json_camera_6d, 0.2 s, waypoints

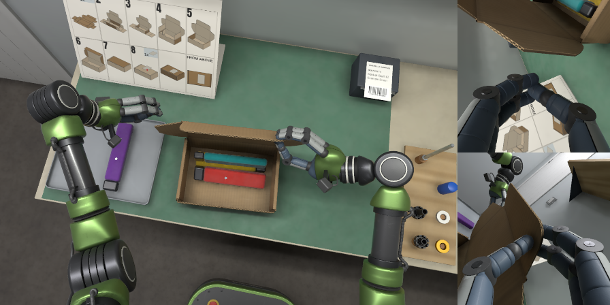R 113 -29 754, -88 -48 -4, 37 -62 -70, 0, tips 0 -8 144, 12 12 147, -12 4 145. L -182 -104 862, 86 -14 48, -41 35 84, 0, tips 0 2 144, 12 -3 146, -12 -4 145. Base. Camera 1760, 1 -26 -97
{"right": {"position": [0.113, -0.029, 0.754], "rotation": [-0.312, 0.624, -0.716, 0.366, -0.617, -0.697], "gripper": 0.000, "thumb": [0.000, -0.008, 0.144], "index": [0.012, 0.012, 0.147], "middle": [-0.012, 0.004, 0.145]}, "left": {"position": [-0.182, -0.104, 0.862], "rotation": [0.288, 0.925, -0.248, -0.413, 0.353, 0.839], "gripper": 0.000, "thumb": [0.000, 0.002, 0.144], "index": [0.012, -0.003, 0.146], "middle": [-0.012, -0.004, 0.145]}, "base": [0.000, 0.000, 0.000]}

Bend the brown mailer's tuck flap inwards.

{"right": {"position": [0.114, -0.029, 0.759], "rotation": [-0.320, 0.629, -0.708, 0.360, -0.611, -0.705], "gripper": 0.000, "thumb": [0.000, -0.002, 0.141], "index": [0.012, -0.007, 0.138], "middle": [-0.012, 0.000, 0.143]}, "left": {"position": [-0.182, -0.104, 0.862], "rotation": [0.288, 0.925, -0.248, -0.413, 0.354, 0.839], "gripper": 0.000, "thumb": [0.000, -0.010, 0.137], "index": [0.012, 0.009, 0.140], "middle": [-0.012, 0.004, 0.141]}, "base": [0.000, 0.000, 0.000]}
